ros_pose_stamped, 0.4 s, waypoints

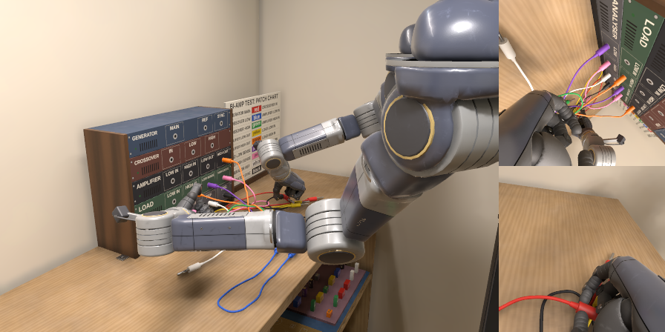R 420 -522 839, 28 -25 -93, -66 -75 0, 1, tips 17 35 105, 19 57 108, 7 45 63, -10 42 56, -22 42 51. L 517 -117 991, -4 -91 41, -13 41 90, 11, tips 18 -28 106, 17 -66 108, 7 -43 75, -10 -40 66, -21 -39 59. Base. Camera 150 662 1311, 30 -91 -28, -95 -31 -1
right_pose: {position: {x: 0.4199, y: -0.5220, z: 0.8388}, orientation: {x: 0.918, y: -0.349, z: 0.178, w: 0.069}}
right_gripper: {position: 0.0010}
right_thumb: {thumb_x: 0.0170, thumb_y: 0.0347, thumb_z: 0.1054}
right_index: {index_x: 0.0194, index_y: 0.0567, index_z: 0.1077}
right_middle: {middle_x: 0.0065, middle_y: 0.0447, middle_z: 0.0626}
right_ring: {ring_x: -0.0104, ring_y: 0.0423, ring_z: 0.0559}
right_little: {little_x: -0.0220, little_y: 0.0421, little_z: 0.0506}
left_pose: {position: {x: 0.5175, y: -0.1168, z: 0.9907}, orientation: {x: 0.540, y: -0.053, z: 0.044, w: 0.839}}
left_gripper: {position: 0.0112}
left_thumb: {thumb_x: 0.0175, thumb_y: -0.0284, thumb_z: 0.1064}
left_index: {index_x: 0.0174, index_y: -0.0659, index_z: 0.1077}
left_middle: {middle_x: 0.0067, middle_y: -0.0434, middle_z: 0.0746}
left_ring: {ring_x: -0.0097, ring_y: -0.0401, ring_z: 0.0659}
left_little: {little_x: -0.0209, little_y: -0.0393, little_z: 0.0591}
base: {forward: 0.0000, left: 0.0000, turn_left: 0.000}

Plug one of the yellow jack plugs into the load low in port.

right_pose: {position: {x: 0.4035, y: -0.5494, z: 0.8537}, orientation: {x: 0.954, y: -0.234, z: 0.183, w: 0.046}}
right_gripper: {position: 0.0002}
right_thumb: {thumb_x: 0.0190, thumb_y: 0.0397, thumb_z: 0.1034}
right_index: {index_x: 0.0204, index_y: 0.0497, index_z: 0.1037}
right_middle: {middle_x: 0.0065, middle_y: 0.0455, middle_z: 0.0616}
right_ring: {ring_x: -0.0104, ring_y: 0.0433, ring_z: 0.0549}
right_little: {little_x: -0.0216, little_y: 0.0421, little_z: 0.0504}
left_pose: {position: {x: 0.5170, y: -0.1165, z: 0.9910}, orientation: {x: 0.540, y: -0.053, z: 0.045, w: 0.839}}
left_gripper: {position: 0.0115}
left_thumb: {thumb_x: 0.0175, thumb_y: -0.0280, thumb_z: 0.1067}
left_index: {index_x: 0.0171, index_y: -0.0661, index_z: 0.1077}
left_middle: {middle_x: 0.0066, middle_y: -0.0434, middle_z: 0.0747}
left_little: {little_x: -0.0214, little_y: -0.0395, little_z: 0.0588}
